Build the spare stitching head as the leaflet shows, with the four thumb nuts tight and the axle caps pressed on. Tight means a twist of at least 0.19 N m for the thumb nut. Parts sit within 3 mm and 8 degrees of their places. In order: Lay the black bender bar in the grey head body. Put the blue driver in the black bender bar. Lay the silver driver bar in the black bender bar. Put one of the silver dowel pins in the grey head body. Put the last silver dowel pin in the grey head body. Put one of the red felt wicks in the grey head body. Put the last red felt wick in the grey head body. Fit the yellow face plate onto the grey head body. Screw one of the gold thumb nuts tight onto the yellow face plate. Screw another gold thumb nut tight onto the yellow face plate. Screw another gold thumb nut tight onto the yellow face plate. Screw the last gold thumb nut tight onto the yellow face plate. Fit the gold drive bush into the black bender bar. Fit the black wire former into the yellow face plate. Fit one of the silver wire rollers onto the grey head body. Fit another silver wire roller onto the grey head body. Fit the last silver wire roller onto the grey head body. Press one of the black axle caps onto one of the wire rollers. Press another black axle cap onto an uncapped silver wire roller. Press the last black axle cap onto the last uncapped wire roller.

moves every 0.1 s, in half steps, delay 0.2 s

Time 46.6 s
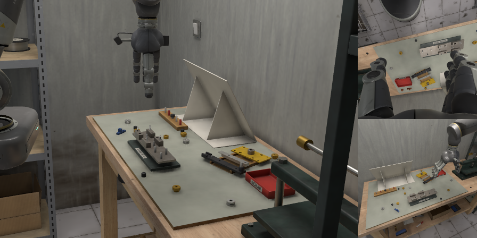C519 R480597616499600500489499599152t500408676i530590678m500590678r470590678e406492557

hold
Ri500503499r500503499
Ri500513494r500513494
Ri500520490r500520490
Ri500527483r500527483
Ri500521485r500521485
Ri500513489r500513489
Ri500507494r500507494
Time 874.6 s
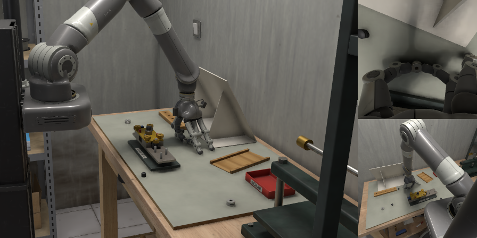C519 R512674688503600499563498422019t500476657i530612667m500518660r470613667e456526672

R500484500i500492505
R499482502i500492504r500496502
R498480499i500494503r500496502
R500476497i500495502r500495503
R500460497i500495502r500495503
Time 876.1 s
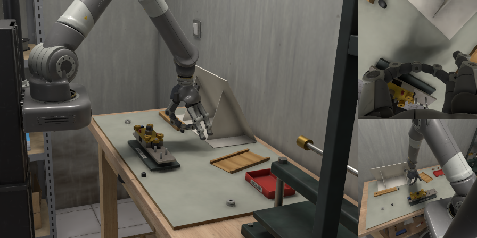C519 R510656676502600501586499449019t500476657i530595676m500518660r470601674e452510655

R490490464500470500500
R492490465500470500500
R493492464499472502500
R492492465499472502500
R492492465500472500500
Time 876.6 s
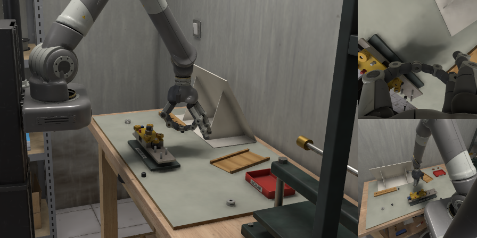C519 R508654666502600502597499476019t500476657i530595676m500518660r470601674e452505647

R493490464500470500500
R491492463499472502500
R490492464499472502500
R490492464500472500500
R487492459500472500500
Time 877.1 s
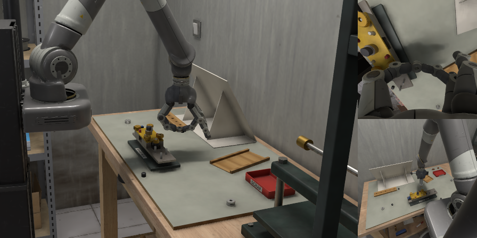C519 R506651656501600501600499504019t500476657i530595676m500518660r470601674e452502638

R479492456500476500500
R470494451500480500500
R467496448498484499500
R466500446499484502500
R468506450499486502500
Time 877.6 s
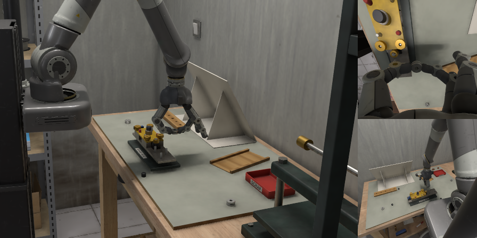C519 R501650644501600502596498528019t500476657i530595676m500518660r470601674e448497629

R476522463500490500500
R486534479500494500500
R496530492
R500520497
hold
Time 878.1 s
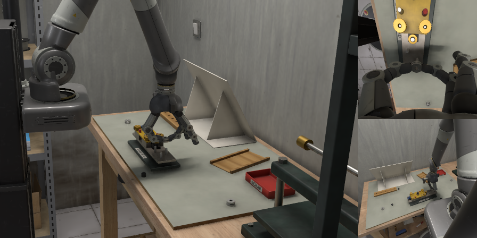C519 R495655634501600502593499537019t500476657i530595676m500518660r470601674e451498626

hold
hold
hold
R500500500
R502502501
R503504500
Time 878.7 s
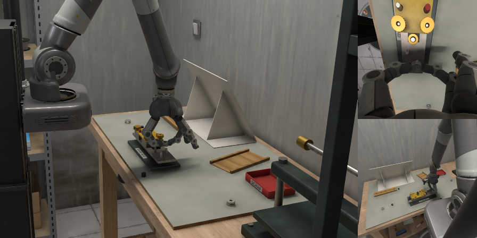C519 R495656634501600502593499537019t500476657i530595676m500518660r470601674e452499626

R504504498
R507504498
R506504499
R503502500
R503500500
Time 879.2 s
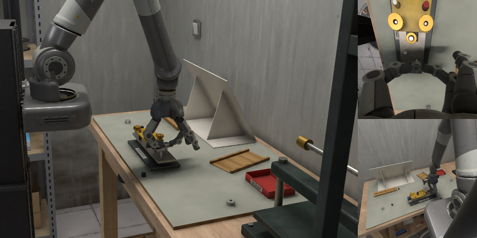C519 R496658634501600502593499537019t500476657i530595676m500518660r470601674e454500626

R501500498
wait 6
R500500500
R500502500
hold
R501504498
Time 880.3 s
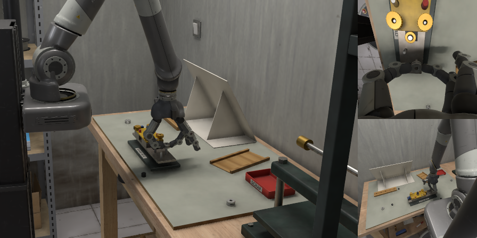C519 R496658634501600502593499537019t500476657i530595676m500518660r470601674e454500626

R501506498
R500508500
R500508500
R500508500
R500508500
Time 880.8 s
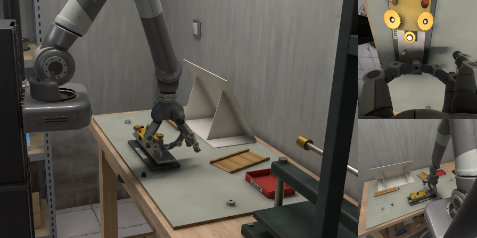C519 R496660634501600502593499537017t500476657i530595676m500517659r470601674e456501627

R500506500r500499500
R499506502
R500508500t500504499m500494498r500499500
R498508499r500497501
R498508499t500503499m500495498
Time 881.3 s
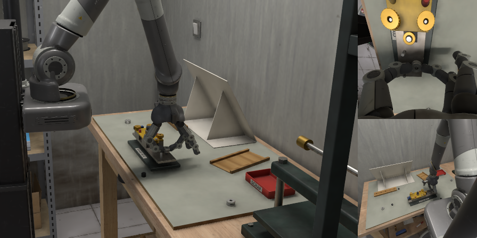C519 R496662634501600502593499537017t500477657i530595676m500517660r470599675e458503627

R498508499i500501500m500496498
R500506500t500502500i500505498m500497499r500503498
R500506500t500501500i500508496m500498499r500507496
R500508500i500511494r500511494
R500506500i500511493m500499499r500511494
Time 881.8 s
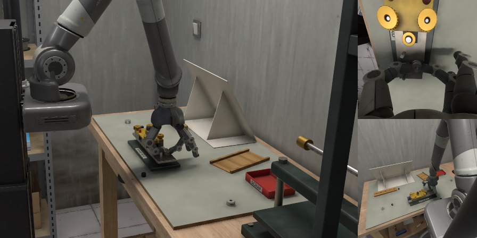C519 R496664634501600502593499537017t500477658i530600674m500517660r470600674e460504627

R500498500i500511493r500510494
Ri500506496m500497499
Rr500502498
Rt500502499
Ri500499501m500497499r500499501
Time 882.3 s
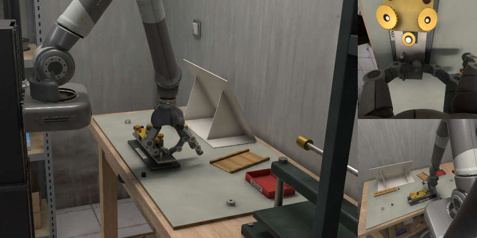C519 R496664634501600502593499537017t500477658i530612666m500517660r470612667e460504627

hold
Rm500498499
Rt500501500i500500499m500499500r500499500
Rt500499500i500501499m500501500r500500499
Rt500497500m500503500
Rt500495500m500504500
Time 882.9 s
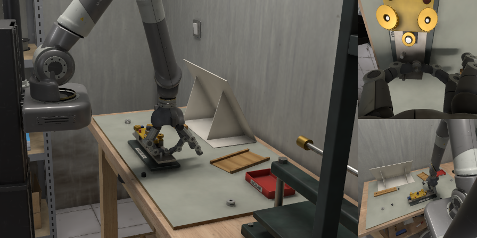C519 R496664634501600502593499537017t500477658i530612667m500517660r470611667e460504627

Rt500494500i500501499m500507500r500502499
Rt500494500i500506496m500509500r500507496
Rt500496500i500509494r500510493
Rt500498500i500508494r500508494
Ri500505496r500506495
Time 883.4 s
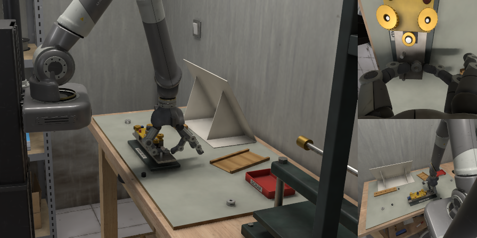C519 R496664634501600502593499537032t500470658i530617663m500526660r470616664e460504627

Ri500502498r500504497
Ri500504496
Ri500503497r500501499
R500496500i500504496
R500492500
R500488500
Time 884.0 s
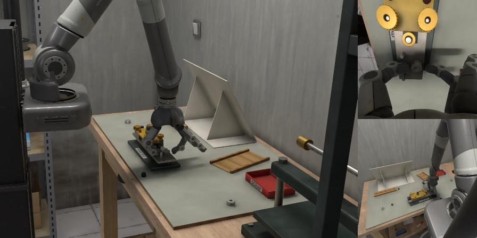C519 R496664634501600502593499537036t500469658i530621660m500528660r470624657e460504627

R500484500
R500478500
R498478499
R500488500
hold
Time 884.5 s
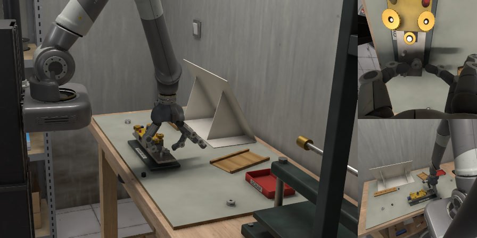C519 R496660634501600502593499537036t500469658i530622660m500528660r470625657e455501626

hold
hold
R498492499
R500482497
R501464498
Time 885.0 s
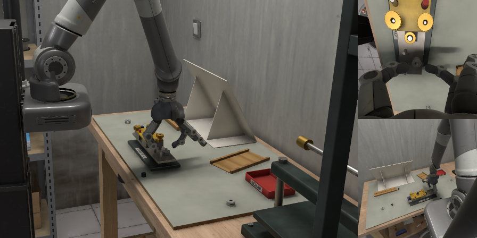C519 R496659634501600502593499537036t500469658i530622660m500528660r470625657e454500626

R498450503
R491448521
R482454542500498500500
R473472563
R469490575499498502500
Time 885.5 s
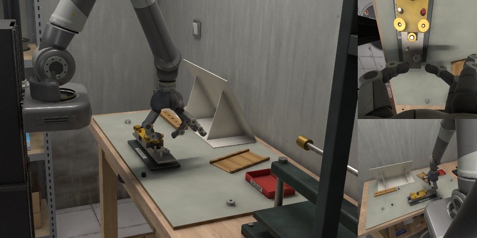C519 R495649636501600502593498537036t500469658i530622660m500528660r470625657e445495625

R468500576
R468500576500498500500
R467498578
R468498579502498501500
R468500579
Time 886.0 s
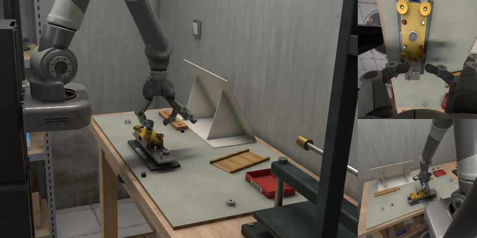C519 R486645658501600501592498539036t500469658i530622660m500528660r470625657e437494633

R468500576500498500500
R467500578
R467500578502498501500
R469500578502496501500
R469500578
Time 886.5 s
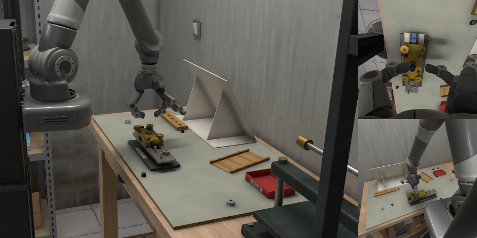C519 R477645680501600501592499540036t500469658i530622660m500528660r470625657e435496642

R465500577
R465500577503498500500
R468500576
R469500578500498500500
R468502576500498500500
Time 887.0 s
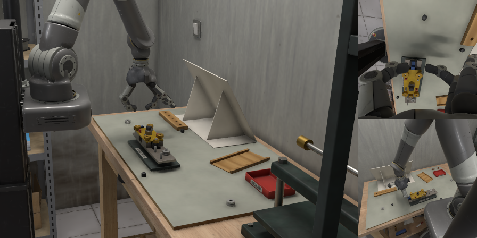C519 R467645702501600501591499542036t500469658i530622660m500528660r470625657e432499652

R468504576
R471512576503498500500
R475526574
R481542566500498500500
R484552559
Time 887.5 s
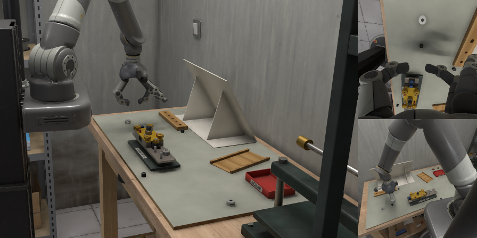C519 R459647723501600502590499543036t500469658i530622660m500528660r470625657e430507665

R485558557
R487556556
R490550548
R492540539
R495526526
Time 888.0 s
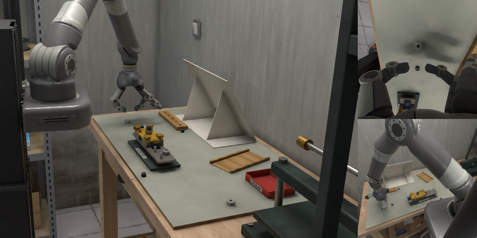C519 R454662740501600500590499544036t500469658i530622660m500528660r470625657e431521681

R497514513
R499506504
hold
R500498500
hold
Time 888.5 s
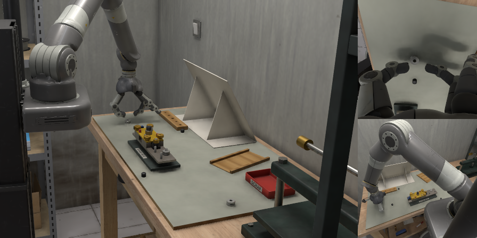C519 R453667745501600501590499544036t500469658i530622660m500528660r470625657e431525684

R500500500
hold
R498502499
R498504499
R497506498
R497508498
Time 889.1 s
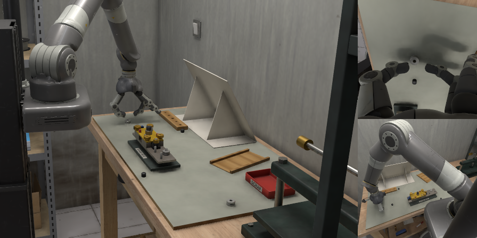C519 R453667745501600501590499544036t500469658i530622660m500528660r470625657e431525684

R494510498
R494510498
R497508498
R498508499
R498510499
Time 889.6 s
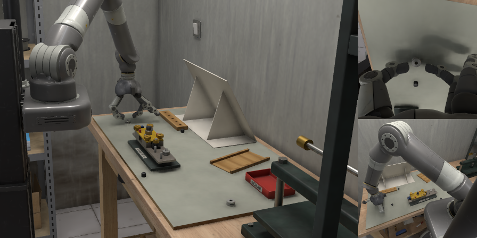C519 R452670745501600501590499544036t500469658i530622660m500528660r470625657e431526685

R499510502
R499510502
R500510500
R501510498
R501510498
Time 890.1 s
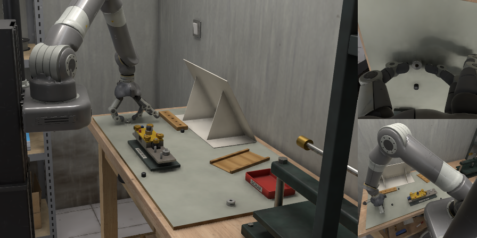C519 R452672745501600501590499544036t500469658i530622660m500528660r470625657e431528686

R500508500
hold
R500500500
R500502500
hold
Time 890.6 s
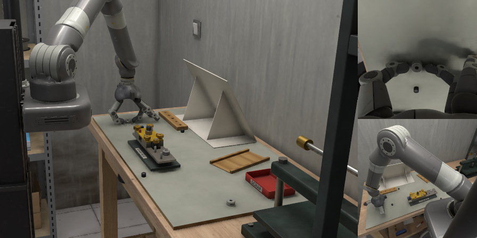C519 R452675745501600501590499544036t500469658i530622660m500528660r470625657e431529687

R498502499
R500500500
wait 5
Rt500508500i500503497m500493500
Rt500501500m500498500
Rt500503499i500501499m500496498r500496503
Rt500504498i500497502m500494497r500493506
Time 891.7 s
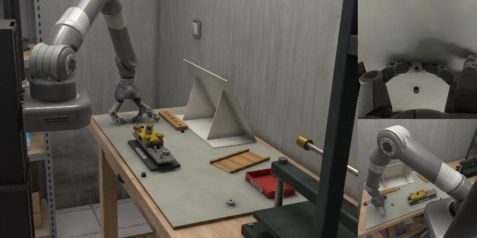C519 R452675745501600501590499544030t500472658i530621660m500525660r470625657e431529688

Ri500494505m500493498r500492506
R498500499i500493506m500495499r500492506
Rt500504499i500493505m500496499r500492506
Ri500492505m500496499r500492505
Rt500504500i500493505m500495499r500492505
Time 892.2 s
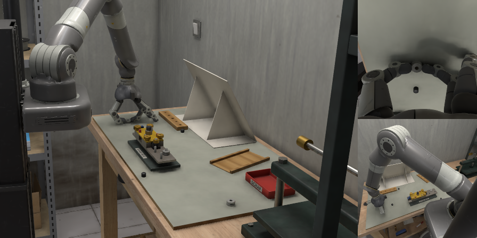C519 R452675745501600502590498544021t500475656i530616664m500520658r470616664e431529687

Rt500504499i500492505r500492505
Rt500504499i500492505m500494498r500492505
Rt500505499i500492505m500493498r500492505
R498504496i500492505r500492505
R498504496i500492505m500493497r500492505
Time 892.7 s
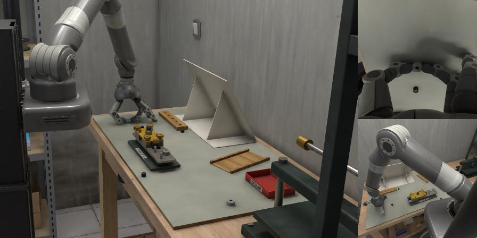C519 R452674745502600502590497544019t500477657i530612667m500520659r470611667e430529687

R498502496
R498498496i500492505r500492505
R498494496
R500490497i500492505r500492505
R501486498i500493504r500492504
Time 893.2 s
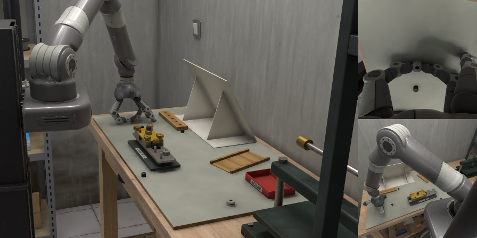C519 R452673745502600502590497544019t500477658i530606671m500520659r470606671e430528687

R501482498r500492504
R500480500
R500472500i500498501r500496502
R500456497
R502446484
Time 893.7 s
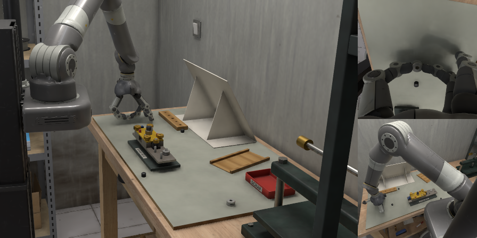C519 R452668745501600502590498544019t500477658i530600675m500520659r470596676e430525684

R508442468
R513448451
R516454444
R516458441
R516460441
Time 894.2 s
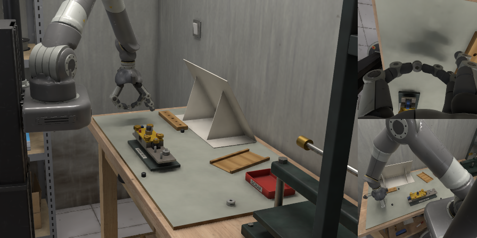C519 R454653735501600502590498544019t500477658i530599675m500520659r470595676e429512673

R518466438
R519476434499498502500
R522484430
R522492430
R522496430
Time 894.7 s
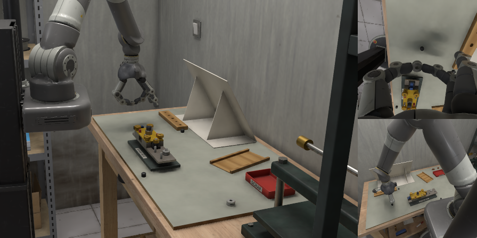C519 R460645717501600502589499545019t500477658i530599675m500520659r470595676e430502659

R523498429
R524500427
R523500429
R523500429
R523500429
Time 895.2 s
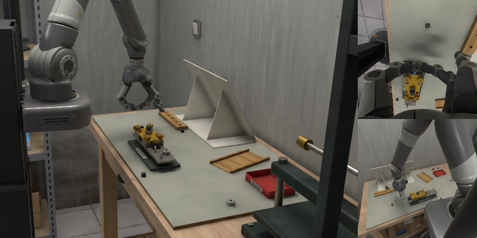C519 R466645697500600502589499545019t500477658i530599675m500520659r470595676e432497648

R523500429
R522502430
R522502430
R522500430
R522498430
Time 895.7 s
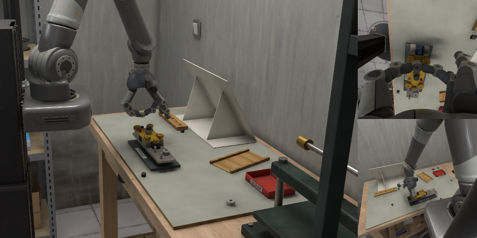C519 R472645677500600502589499545019t500477658i530599675m500520659r470595676e434494639

R523500429
R523500429
R524500430
R523500429
R523500429
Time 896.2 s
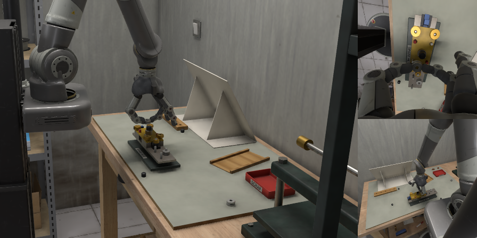C519 R479645658500600502589499545019t500477658i530599675m500520659r470595676e435492630

R523504429
R523512432
R518524445
R509542469
R504546488
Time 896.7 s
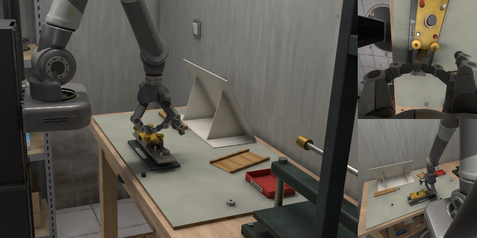C519 R485648639500600502589499545019t500477658i530599675m500520659r470595676e440493624

R502534497
R500516500
hold
R499500502
hold
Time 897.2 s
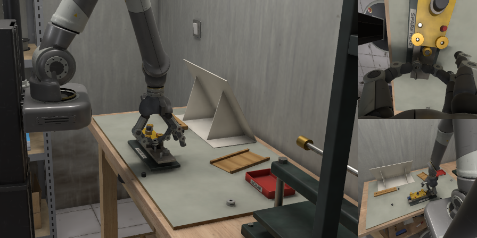C519 R486656638500600502589499545019t500477658i530599675m500520659r470595676e448497627

hold
R501500498
R503502500
R503502502
R503504502
R502504501
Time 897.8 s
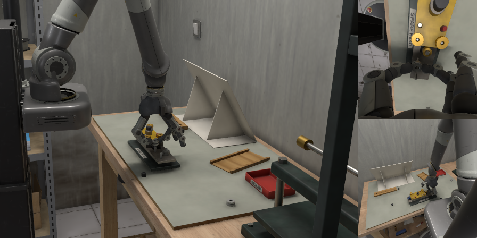C519 R486656638500600502589499545019t500477658i530599675m500520659r470595676e448497627

R502504501
R503504500
R501506498
R500506500
R500506500
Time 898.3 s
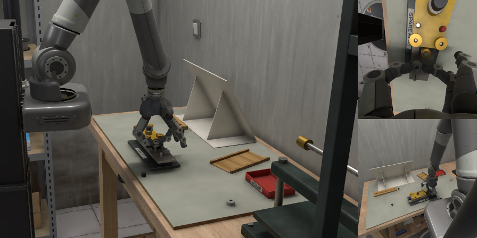C519 R487658638500600502589499545019t500477658i530599675m500520659r470595676e450498627

R500506500
R500508500
R500508500
R500506500
R500506500
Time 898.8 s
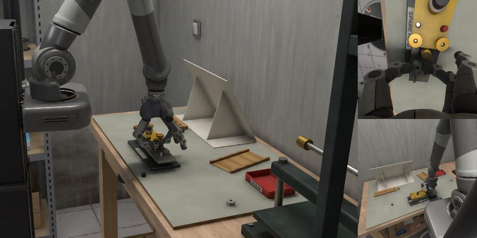C519 R486660638500600502589499545017t500478657i530599675m500518659r470595676e452499628

R500508500
R500508500
R500506500
R500506500
R500508500
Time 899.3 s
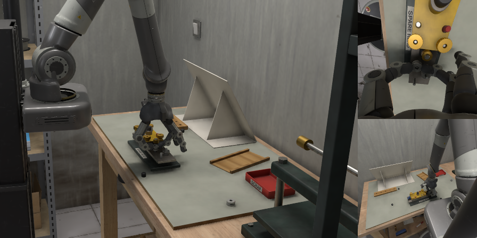C519 R486662638500600502589499545017t500478657i530599675m500518659r470595676e454500629

R501508498
R501506498
R502506501
R500498500
hold
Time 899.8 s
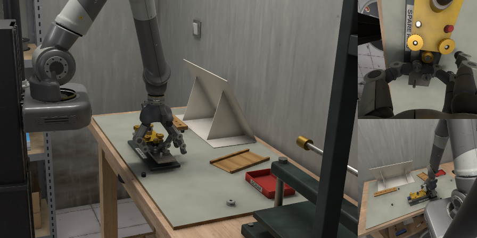C519 R486663638500600502589499545017t500478657i530599675m500518659r470595676e456501629

Rt500505498i500499500m500494498
hold
Ri500498500
Ri500497501
Rt500502499i500499500m500497499
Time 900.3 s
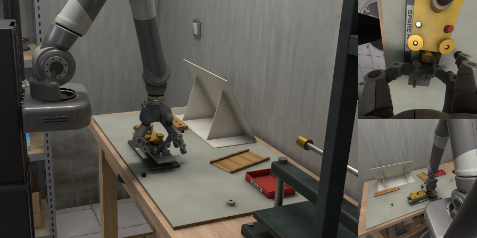C519 R486663638500600502589499545016t500478658i530597675m500518659r470595676e455501629

Rt500499500i500502500m500499500
Rt500498500m500502500
Rt500497500i500501500m500503500
Rt500496500m500504500
Rt500493500i500507496m500508500r500509496
